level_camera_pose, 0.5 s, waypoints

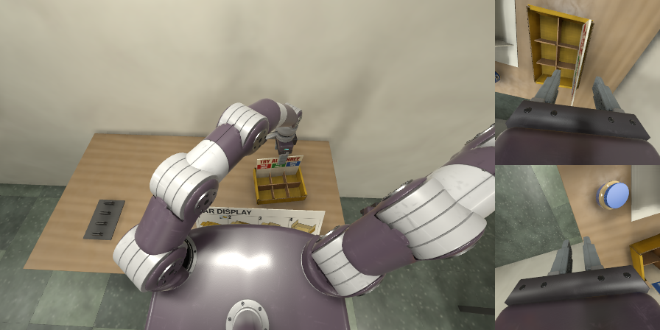R 416 749 187, 0 100 0, -98 0 18, 24. L 131 709 465, 0 100 1, -10 -1 99, 62. Base. Camera 909, 0 86 51, 100 0 0
R604687297500600500402500518024 L533677366500600501490499599062 B500500500

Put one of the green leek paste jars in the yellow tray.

L492678370499600499443500582062
